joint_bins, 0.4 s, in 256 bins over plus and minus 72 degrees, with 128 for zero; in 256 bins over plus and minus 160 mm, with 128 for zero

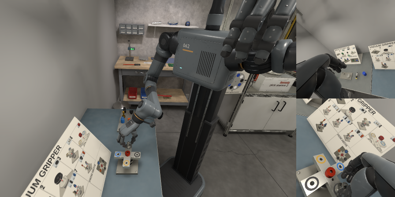R joints 1 27 -51 109 -18 -76 75, 452 -110 108, 0 0 -100, 96 -29 0, 24, tips 17 27 123, 25 66 124, 6 67 124, -13 40 66. L joints 61 101 -16 111 -80 93 -146, 435 258 659, 0 0 -100, -100 0 0, 96, tips 17 13 122, 29 -106 123, 6 -107 125, -18 -107 121. Torso joints 891. Base. Camera 743 333 700, -59 -62 -51, -74 67 4

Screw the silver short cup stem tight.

149 168 115 137 187 182 60 63 128 128 128 128 128 128 128 128 128 128 128 128 127 129 128 128 128 127 127 255 128 128 128 128 128 128 128 128 128 128 128 128 128 128 128 128
